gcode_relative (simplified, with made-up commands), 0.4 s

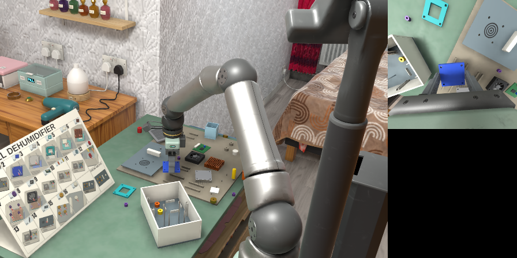R 511 -360 93, 1 0 -100, 53 -85 1, 59. Base. Camera -114 744 921, 39 -79 -47, -88 -46 5

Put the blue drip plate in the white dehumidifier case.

G91 G1 X-9.5 Y17.1 Z10.4 A0.2 B0.1 C1.2 S50.0
